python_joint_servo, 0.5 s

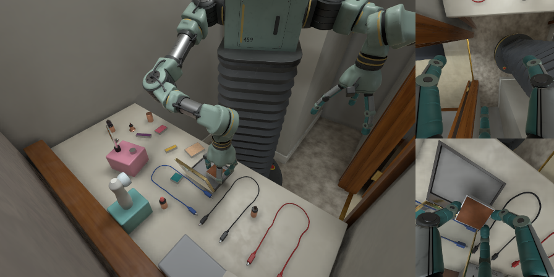R joints 62 20 -77 88 -153 112 146, 501 -72 54, -1 -1 -100, 46 89 -1, 48, tips 0 -55 148, 18 11 147, -17 10 146. L joints 81 61 -71 133 -130 126 -63, 360 276 260, 0 0 -100, 0 -100 0, 142, tips 0 82 147, 71 -41 147, -71 -41 147. Torso joints 439. Base. Camera 950 4 652, -71 -18 -68, -22 97 -3
right.servo_j([1.074, 0.343, -1.347, 1.530, -2.675, 1.949, 2.545])
right.gripper.move(0.048)
right.move_thumb(0.000, -0.055, 0.148)
right.move_index(0.018, 0.011, 0.147)
right.move_middle(-0.017, 0.010, 0.146)
left.servo_j([1.411, 1.069, -1.233, 2.322, -2.274, 2.205, -1.103])
left.gripper.move(0.142)
left.move_thumb(0.000, 0.082, 0.147)
left.move_index(0.071, -0.041, 0.147)
left.move_middle(-0.071, -0.041, 0.147)
torso.move(0.439)
base.move(0.000, 0.000, 0.000)

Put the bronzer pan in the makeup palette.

right.servo_j([1.074, 0.340, -1.347, 1.522, -2.673, 1.943, 2.542])
right.gripper.move(0.034)
right.move_thumb(0.000, -0.050, 0.149)
right.move_index(0.018, 0.009, 0.146)
right.move_middle(-0.017, 0.008, 0.145)
